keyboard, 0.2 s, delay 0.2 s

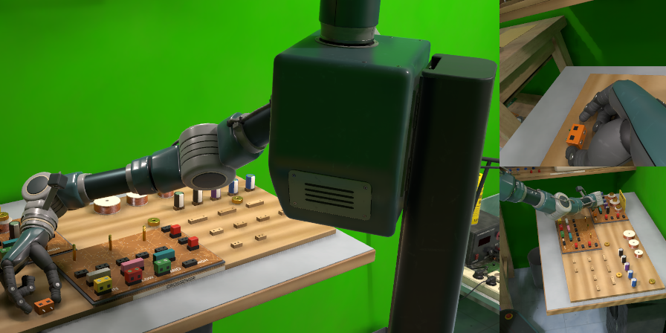R -322 677 1088, 53 61 -59, -74 -1 -68, 22, tips 15 21 124, 15 73 126, 6 44 74, -10 40 66, -21 39 59. Base. Camera 705, 2 36 93, 100 -4 0

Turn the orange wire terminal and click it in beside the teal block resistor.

> d2 f2 little 0 0 1
